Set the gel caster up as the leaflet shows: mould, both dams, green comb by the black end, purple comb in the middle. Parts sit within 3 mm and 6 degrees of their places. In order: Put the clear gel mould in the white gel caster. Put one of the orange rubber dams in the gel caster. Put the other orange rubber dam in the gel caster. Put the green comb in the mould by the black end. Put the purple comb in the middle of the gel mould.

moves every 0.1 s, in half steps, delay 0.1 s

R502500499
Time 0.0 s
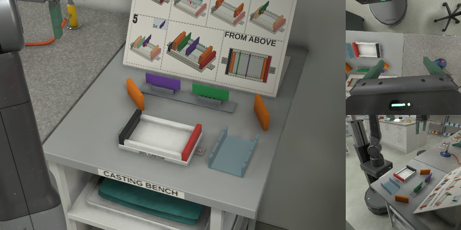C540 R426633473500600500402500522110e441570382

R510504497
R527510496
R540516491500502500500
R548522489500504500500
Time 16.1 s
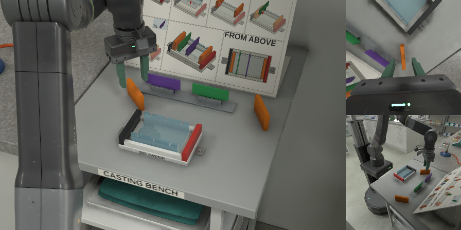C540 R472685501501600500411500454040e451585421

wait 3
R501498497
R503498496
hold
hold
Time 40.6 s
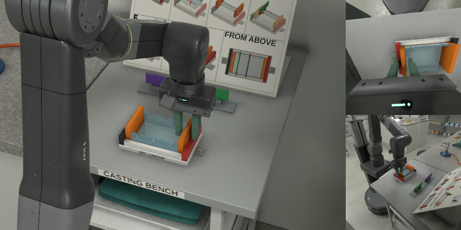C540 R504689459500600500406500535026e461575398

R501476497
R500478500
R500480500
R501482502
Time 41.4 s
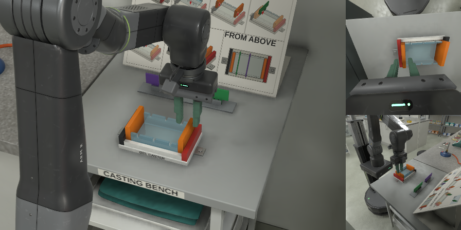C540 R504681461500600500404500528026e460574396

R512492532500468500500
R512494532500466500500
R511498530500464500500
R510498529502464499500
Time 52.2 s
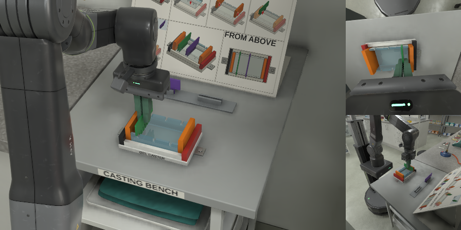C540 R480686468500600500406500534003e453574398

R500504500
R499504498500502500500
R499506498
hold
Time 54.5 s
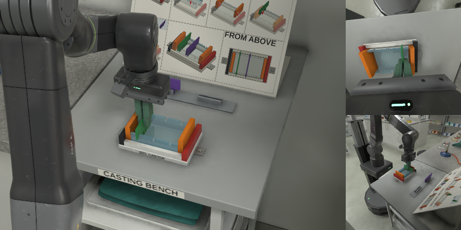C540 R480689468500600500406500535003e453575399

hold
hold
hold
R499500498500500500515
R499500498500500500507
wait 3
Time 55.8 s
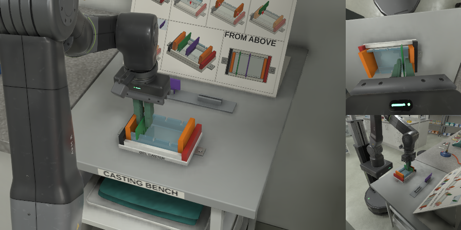C540 R480689468500600500406500535010e453575399

R498478496
R499478498
R499480498
R497480499
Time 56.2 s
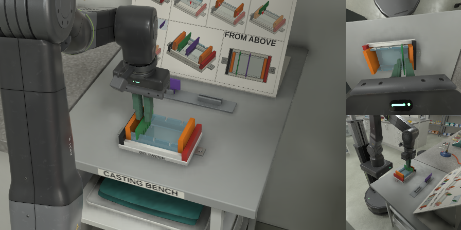C540 R480684468500600500406500535010e452574397

R499482503502498499500
R503482505500496500504
R504484513500486500500
R504486522500474500507
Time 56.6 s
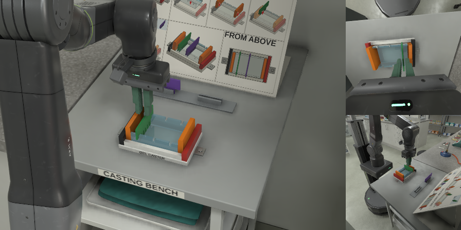C540 R480681469500600500406500533010e452573395

R505488529500468500500
R507490532500466500504
R507494532500466500500
R506496530500466500503
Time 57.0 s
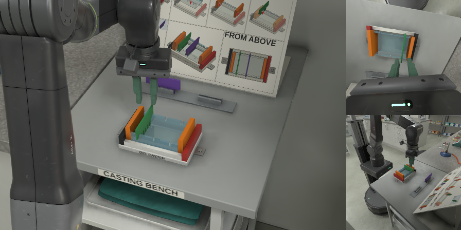C540 R482678476500600500400500506021e453575400

R509498531500464500500
R509498531502464499504
R506500530500464500500
R506498530500464500500
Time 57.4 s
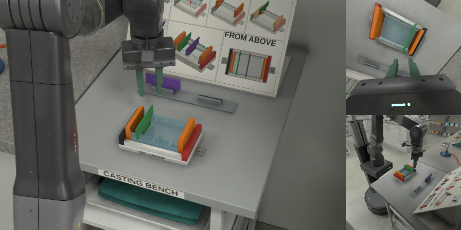C540 R483678483500600500402500482028e454577405

R509498531500464500500
R508498530502464499500
R506500530502464499500
R506502530500464500500
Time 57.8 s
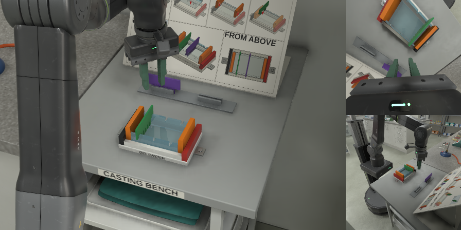C540 R485678490500600500410500456028e455579411

R506502530500464500500
R508500530500464500500
R507500528500466500500
R506502526501466502500
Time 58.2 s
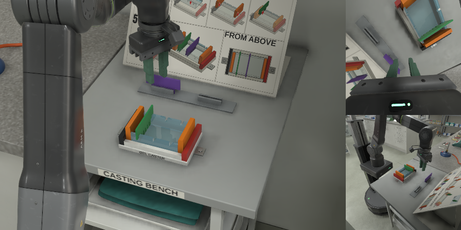C540 R487679497500600500425500433028e456583417

R505502524503468501500
R505502524502470499500
R504504522500470500500
R505508520500470500500
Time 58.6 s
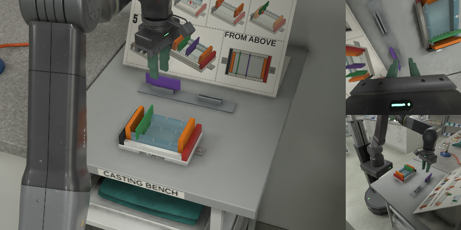C540 R488679503500600500444500417028e457585421

R504510518502472499500
R504510516502476499500
R503512514500482500500
R504512513500486500500
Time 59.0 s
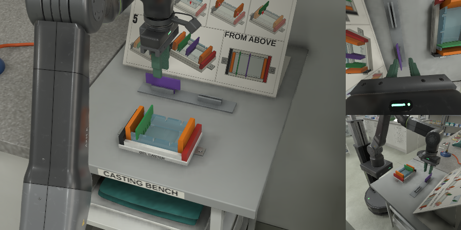C540 R489682507500600500462500407028e458589427

R504512513
R503510510
R500504504
hold
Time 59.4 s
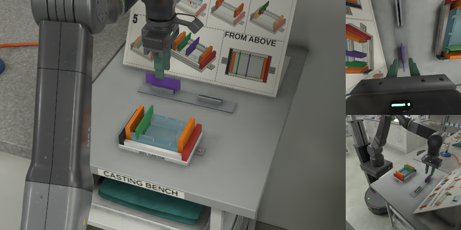C540 R489684510500600500465500406028e459591429

hold
R499506498500500500497
R497516499500500500493
R497524499
R498524501
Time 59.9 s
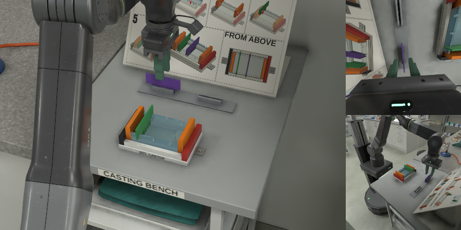C540 R489686510500600500465500406028e459591430

R497522499500500500495
R496518497
hold
R499502498
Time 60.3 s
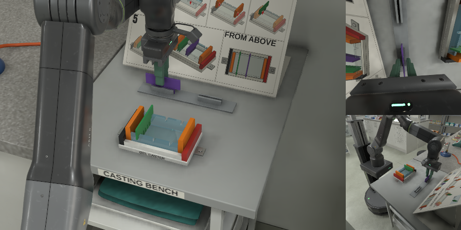C540 R489691510500600500465500406016e459593432

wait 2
R499498498500500500494
hold
R501498497500500500494
hold
R499498498500500500497
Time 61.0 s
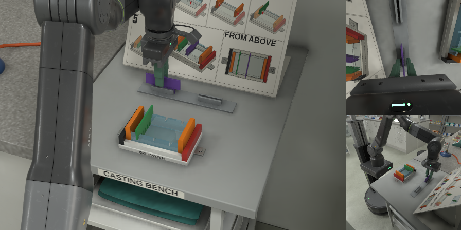C540 R489692510500600500465500406010e459593432

hold
R499498498502500499497
R502498499502500499497
R499498498500500500497
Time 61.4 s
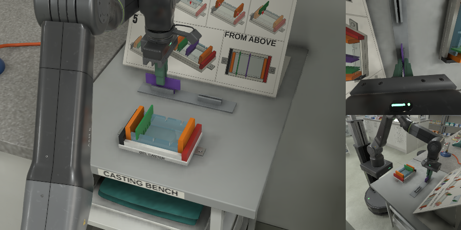C540 R489692510500600500465500406005e459593431

R499500498
hold
hold
R501492497
R501484497500500500504
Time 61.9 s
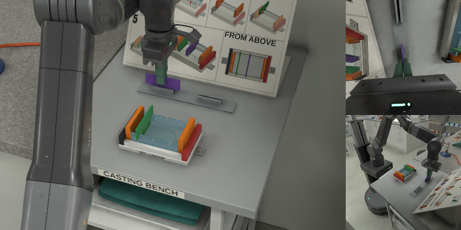C540 R489692510500600500465500406003e459593432

R500480500
R500478500
R499476498
R501474497
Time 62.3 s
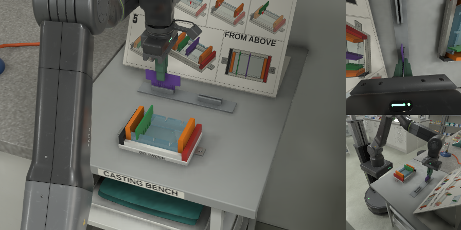C540 R489687510500600500465500406003e459592430

R501472497500502500500
R501470493500508500500
R499470489500518500500
R500470487500526500500
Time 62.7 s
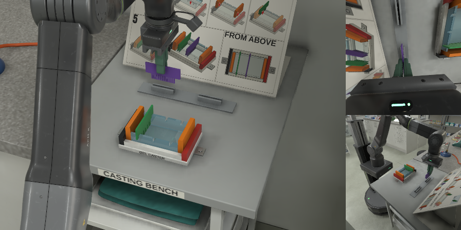C540 R489682509500600500461500408003e458590427

R499474485500530500500
R500478482500532500500
R499480476500532500500
R500480469500534500500
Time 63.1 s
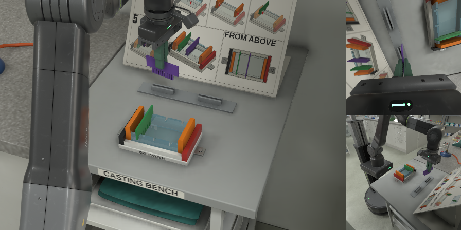C540 R489677507500600500444500417003e458588425

R500484464500534500500
R501486462500536500500
R500490460500536500500
R498494461500536500500
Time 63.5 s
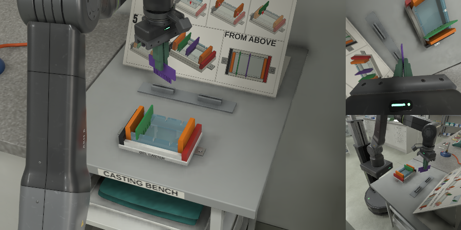C540 R489674500500600500424500435003e457583418

R498498461500536500500
R498500461498536501500
R501498462500536500500
R501498462500536500500
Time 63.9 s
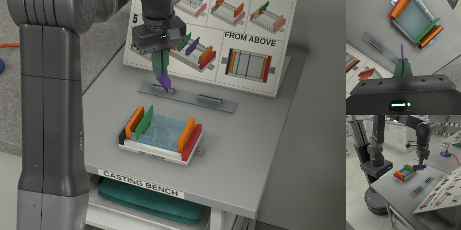C540 R489673491500600500409500458003e457580412

R500498460500536500500
R500498460500536500500
R500498460500536500500
R498498461500536500500
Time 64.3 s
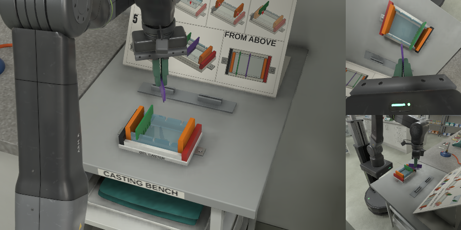C540 R489673483500600500401500484003e456577405

R499498462500536500500
R498498465500534500500
R499500467500532500500
R501504466500532500500
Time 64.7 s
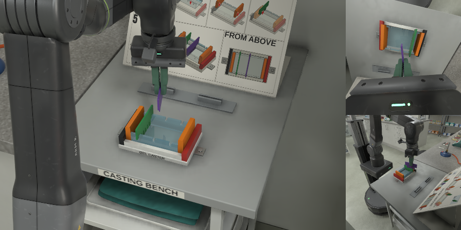C540 R489673475500600500401500514003e455574397

R501510466498530501500
R499514467500526500500
R499518471500514500500
R499518476500504500500
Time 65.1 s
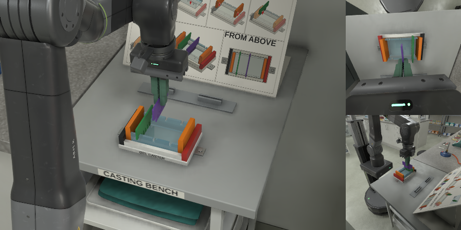C540 R489675469500600500406500533003e455573394

R499520485
R498518492
R498520496
R499520498
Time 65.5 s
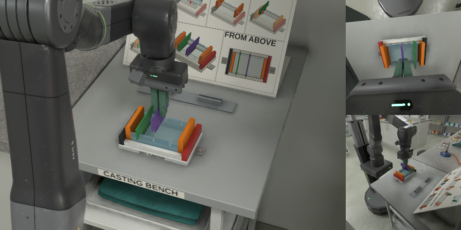C540 R489680465500600500406500535003e455573394

R499520498
R499516498
R499510498
hold
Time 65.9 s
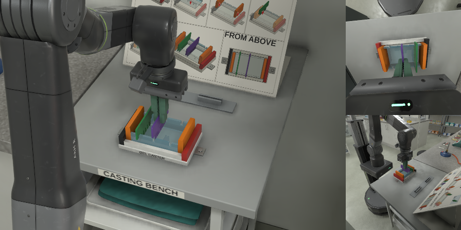C540 R489684465500600500406500535003e455574396

hold
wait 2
R500502500
R500504500
R499504498
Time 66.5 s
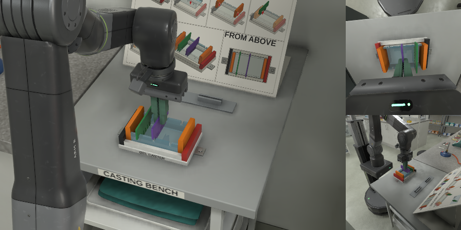C540 R489685465500600500406500535003e455574397

R501504497
R501504497
R499504498
R499504498
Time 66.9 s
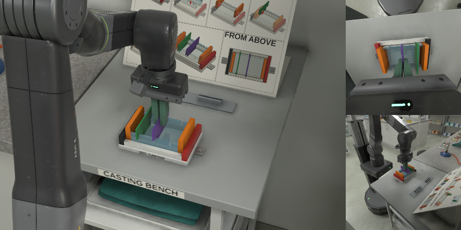C540 R489686465500600500406500535003e456574397

R499506498
R499508498
R499504498
R499502498
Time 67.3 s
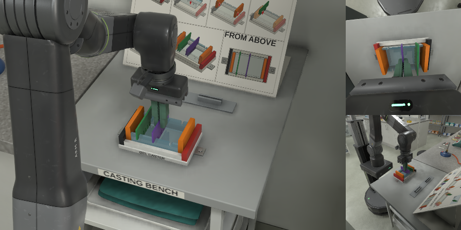C540 R489687465500600500406500535003e456574398

R499502498
R499504498
R499504498
hold
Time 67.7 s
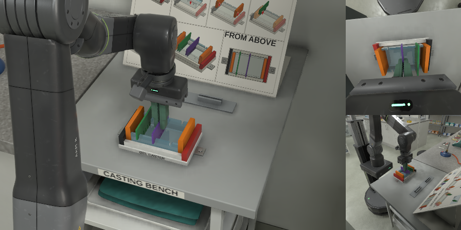C540 R489688465500600500406500535003e456575398

R499498498
hold
hold
hold
hold
hold
R499500498500500500516
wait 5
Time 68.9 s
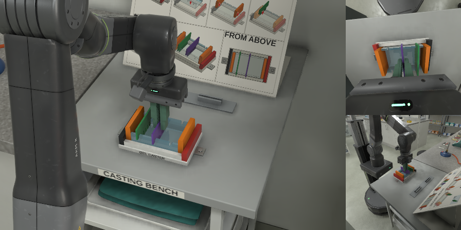C540 R489688465500600500406500535017e456575398

hold
hold
R500486500
R499472498
R499460498
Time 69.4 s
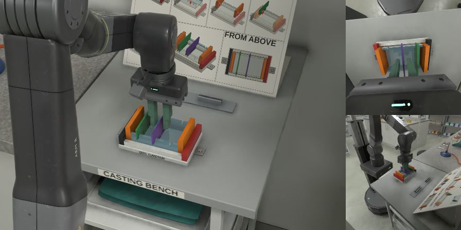C540 R489687465500600500406500535019e456574398

R497456499500500500507
R491454500
R484452499500500500521
R476452501
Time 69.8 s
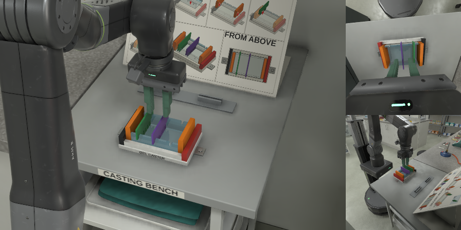C540 R488677465500600500406500535036e454573393

R470454502500500500515
R466458504
R464460505500500500515
R460464505
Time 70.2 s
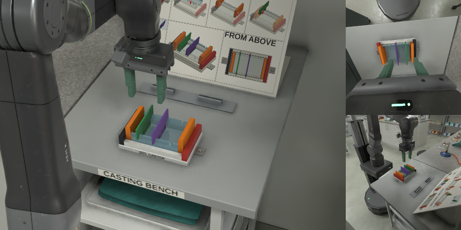C540 R481667466500600500406500535065e452571387

R455466505501500502514
R453468504
R453472504500500500513
R451474505
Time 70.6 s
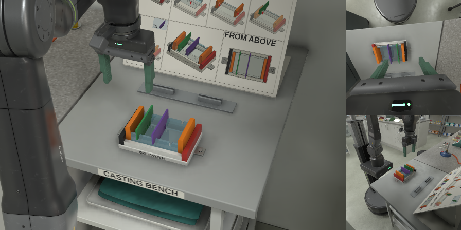C540 R470660467500600500406500535098e449570382

R451476505500500500511
R453482504
R455486505
R458490505
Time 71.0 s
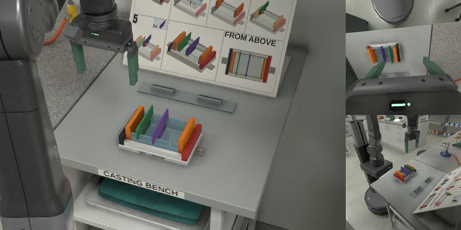C540 R460656468501600500406501535109e447570381

R464494505
R479498502
hold
hold
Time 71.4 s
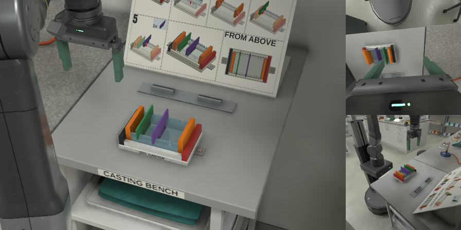C540 R455655469501600500406501535109e446570381

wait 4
R502498499
hold
R501500497
hold
hold
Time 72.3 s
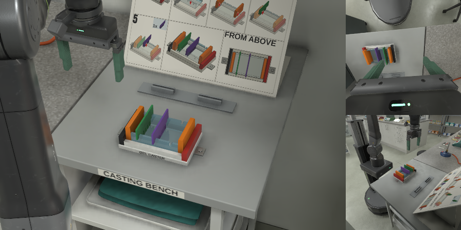C540 R455655469500600500406500535109e446570381

hold
hold
hold
hold
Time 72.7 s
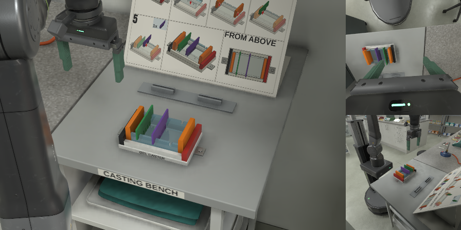C540 R455655469500600500406500535109e446570380

hold
hold
hold
hold
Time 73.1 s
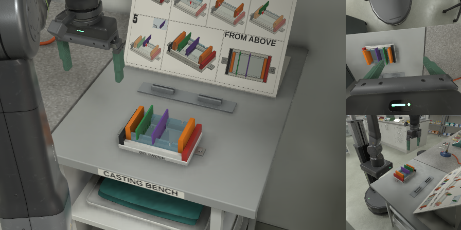C540 R455655469500600500406500535109e446570380

done
